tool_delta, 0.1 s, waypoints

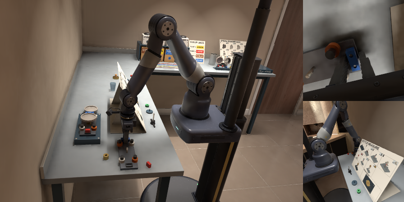R -58 651 913, 0 100 0, -20 0 98, 26. Base. Camera 676, 5 43 90, 99 -11 0

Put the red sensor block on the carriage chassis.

R500500490500500501500 B501500500
